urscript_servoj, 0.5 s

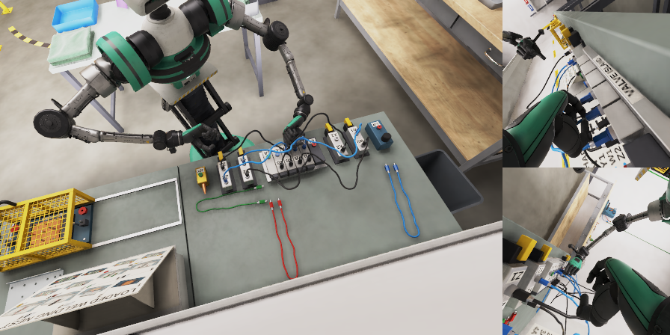R joints 4 87 -43 136 40 13 -67, 370 -127 181, 91 33 -26, -35 94 0, 12, tips 17 28 107, 17 66 108, 6 43 74, -10 40 66, -21 39 59. L joints 49 43 -73 68 -8 43 -23, 592 115 96, 87 -48 -14, 48 88 0, 0, tips 16 -40 103, 19 -54 108, 6 -45 62, -10 -43 56, -22 -42 50. Torso joints 334. Base. Camera 900 -344 992, -38 26 -89, 69 71 -9
servoj([0.0768, 1.5136, -0.7552, 2.3654, 0.7052, 0.2316, -1.1628]) # right
rq_move(224) # right
set_thumb([0.017, 0.028, 0.107]) # right
set_index([0.017, 0.066, 0.108]) # right
set_middle([0.006, 0.043, 0.074]) # right
set_ring([-0.010, 0.040, 0.066]) # right
set_little([-0.021, 0.039, 0.059]) # right
servoj([0.8557, 0.7560, -1.2683, 1.1945, -0.1347, 0.7429, -0.4052]) # left
rq_move(255) # left
set_thumb([0.016, -0.040, 0.103]) # left
set_index([0.019, -0.054, 0.108]) # left
set_middle([0.006, -0.045, 0.062]) # left
set_ring([-0.010, -0.043, 0.056]) # left
set_little([-0.022, -0.042, 0.050]) # left
set_torso([0.334])
set_base([0.000, 0.000, 0.0000])

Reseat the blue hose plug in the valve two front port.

servoj([0.0735, 1.5148, -0.7546, 2.3664, 0.7111, 0.2332, -1.1707]) # right
rq_move(225) # right
servoj([0.8576, 0.7595, -1.2673, 1.2037, -0.1357, 0.7370, -0.4031]) # left
rq_move(254) # left
set_thumb([0.019, -0.053, 0.096]) # left
set_index([0.022, -0.039, 0.097]) # left
set_little([-0.021, -0.041, 0.051]) # left
